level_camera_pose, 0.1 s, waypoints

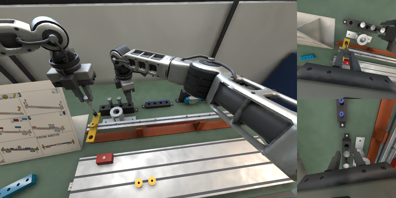R -99 398 399, 0 100 0, 37 0 -93, 38. L -225 294 291, 0 100 0, 99 0 12, 19. Base. Head -7 46. Camera 506, 0 72 70, 100 0 0
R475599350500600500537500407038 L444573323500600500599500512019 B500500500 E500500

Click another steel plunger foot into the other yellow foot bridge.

R475599350500600500537500407000 L444573323500600500599500512000 E502500
